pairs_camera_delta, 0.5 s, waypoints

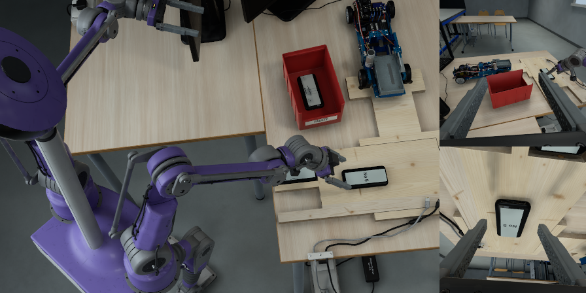R 378 80 1747, 67 28 69, -8 -89 44, 80. L -65 -360 1656, 98 21 6, -16 85 -51, 80. Camera 1719, -13 -44 -89

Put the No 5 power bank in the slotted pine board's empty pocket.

R: position x=+37 y=+17 z=+37 rotation rx=+0.1 ry=+0.2 rz=+0.4
